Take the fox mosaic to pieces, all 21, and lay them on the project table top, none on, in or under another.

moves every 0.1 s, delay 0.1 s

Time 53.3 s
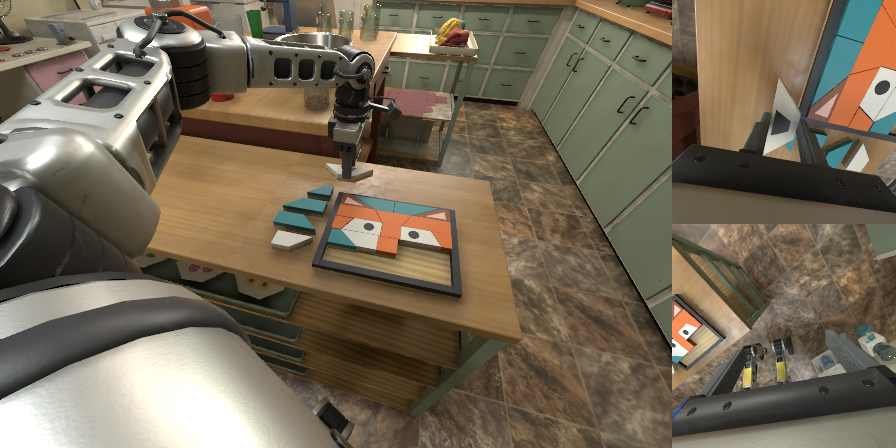C546 R618530280500600500578500437110e617507215 L510589386500600499476499403036e453522343 E539546

L492524521
L498528508
L500525502
L500516500
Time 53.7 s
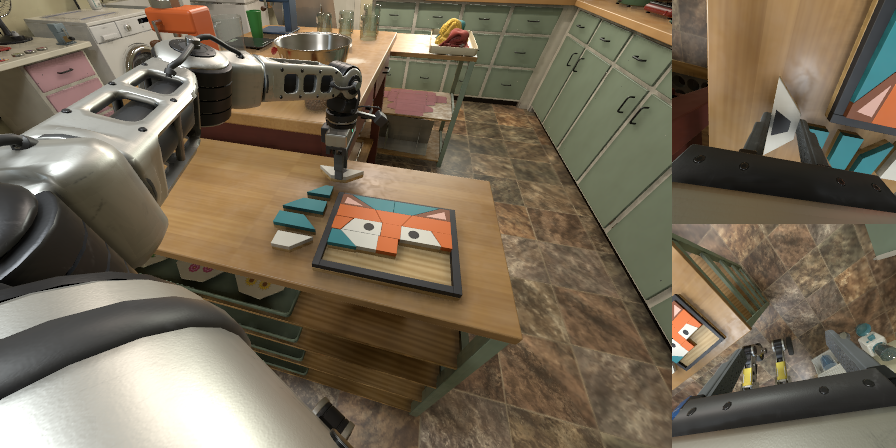C546 R618530280500600500578500437110e617507215 L506599395500600499475499403036e458527343 E539546

hold
L500501500
hold
hold
L500500500500500500514
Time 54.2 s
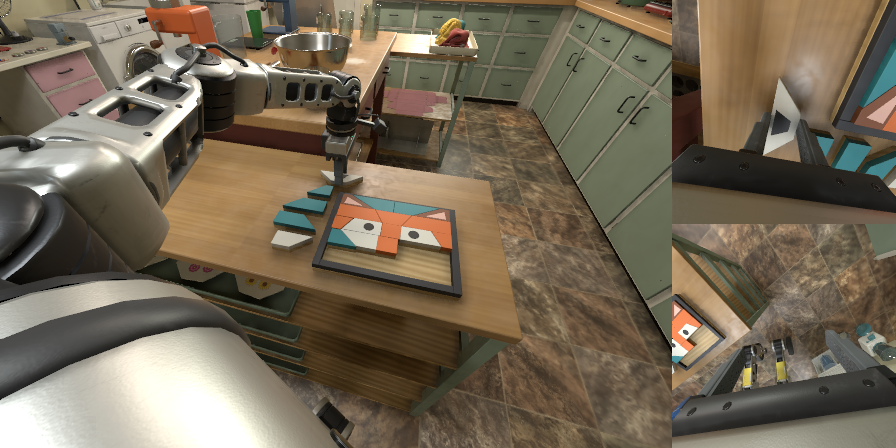C546 R618530280500600500578500437110e617507215 L506602395500600500475500403036e459529343 E539546

L500500500500500500511
hold
hold
L500493499
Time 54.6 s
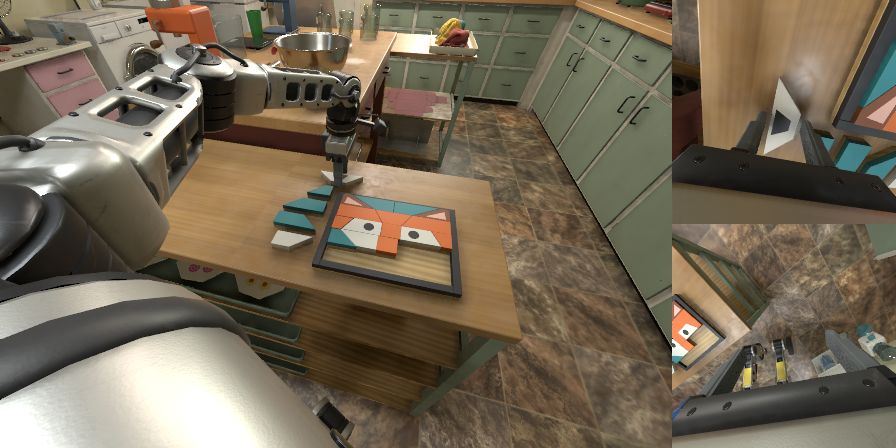C546 R618530280500600500578500437110e617507215 L506602395500600500475500403047e459529343 E539546

L500481498
L502475488e489482499
L504479471
L505487457499500501500
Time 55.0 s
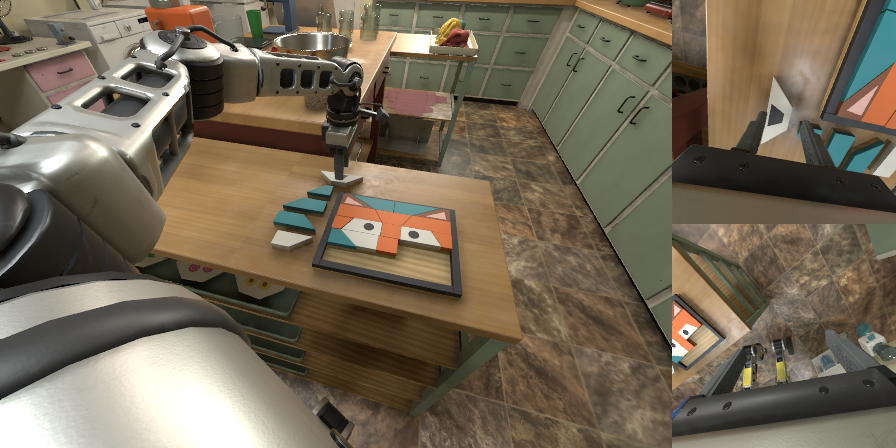C546 R618530280500600500578500437110e617507215 L507594391500600500475500403047e456525343 E539546

L507494451498500501500
L508498449497500501500
L508500447
L507501446498500500500
